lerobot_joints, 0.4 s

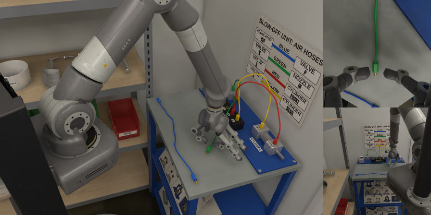R joints 3 42 -15 114 10 29 34, 536 -145 37, 2 -5 -100, 31 -95 5, 26, tips 0 -26 158, 30 125 157, 0 23 160, -30 125 157. Torso joints 855. Base. Camera -124 -590 870, 51 58 -64, 75 -66 1
{"j1.pos": 2.8, "j2.pos": 41.5, "j3.pos": -15.0, "j4.pos": 113.6, "j5.pos": 10.2, "j6.pos": 29.1, "j7.pos": 34.3, "grip.pos": 17, "thumb_x.pos": 0.0, "thumb_y.pos": -26.1, "thumb_z.pos": 158.0, "index_x.pos": 30.3, "index_y.pos": 124.7, "index_z.pos": 157.1, "middle_x.pos": 0.0, "middle_y.pos": 23.2, "middle_z.pos": 160.3, "ring_x.pos": -30.3, "ring_y.pos": 124.6, "ring_z.pos": 156.6, "t1.pos": 855.1, "forward.pos": 0.0, "left.pos": 0.0, "turn_left.pos": 0.0}

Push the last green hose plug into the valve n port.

{"j1.pos": 3.9, "j2.pos": 44.0, "j3.pos": -13.6, "j4.pos": 113.5, "j5.pos": 11.7, "j6.pos": 26.0, "j7.pos": 34.0, "grip.pos": 17, "thumb_x.pos": 0.0, "thumb_y.pos": -26.0, "thumb_z.pos": 158.1, "index_x.pos": 30.3, "index_y.pos": 124.3, "index_z.pos": 156.4, "middle_x.pos": 0.0, "middle_y.pos": 23.2, "middle_z.pos": 160.5, "ring_x.pos": -30.3, "ring_y.pos": 124.6, "ring_z.pos": 156.5, "t1.pos": 855.1, "forward.pos": 0.0, "left.pos": 0.0, "turn_left.pos": 0.0}
